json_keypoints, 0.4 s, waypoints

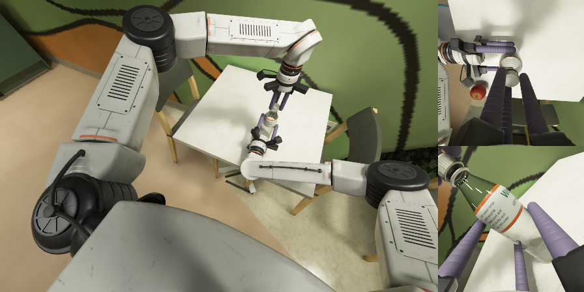R 657 53 819, 100 7 1, 7 -100 0, 82. L 657 40 937, 1 -1 -100, 95 32 1, 29. Camera 117 31 1423, 47 23 -85, 44 -90 0
{"right": {"points": [537.2, 45.0, 818.6, 653.6, 103.8, 819.1, 660.3, 2.1, 819.5]}, "left": {"points": [656.4, 41.3, 1057.2, 680.7, 48.3, 937.3, 634.1, 32.7, 937.1]}}

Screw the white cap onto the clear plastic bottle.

{"right": {"points": [537.3, 44.7, 818.2, 653.8, 102.5, 818.6, 660.4, 2.7, 819.0]}, "left": {"points": [655.9, 40.8, 1055.2, 666.1, 37.7, 935.3, 647.2, 44.3, 935.2]}}
